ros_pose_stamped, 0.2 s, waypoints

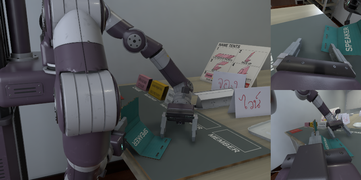R 206 -137 106, 67 72 19, 73 -68 3, 2. L 403 -141 32, -49 -70 -51, -81 59 -2, 94. Base. Camera -1 -793 400, 34 90 -27, 93 -36 0
right_pose: {position: {x: 0.2060, y: -0.1366, z: 0.1059}, orientation: {x: -0.579, y: -0.262, z: -0.711, w: 0.300}}
right_gripper: {position: 0.0021}
left_pose: {position: {x: 0.4029, y: -0.1407, z: 0.0320}, orientation: {x: 0.390, y: -0.777, z: 0.233, w: 0.435}}
left_gripper: {position: 0.0940}
base: {forward: 0.0000, left: 0.0000, turn_left: 0.000}

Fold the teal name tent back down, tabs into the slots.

right_pose: {position: {x: 0.2159, y: -0.1465, z: 0.1135}, orientation: {x: -0.603, y: -0.206, z: -0.691, w: 0.342}}
right_gripper: {position: 0.0004}
left_pose: {position: {x: 0.4028, y: -0.1408, z: 0.0303}, orientation: {x: 0.389, y: -0.779, z: 0.235, w: 0.433}}
base: {forward: 0.0001, left: -0.0001, turn_left: 0.000}
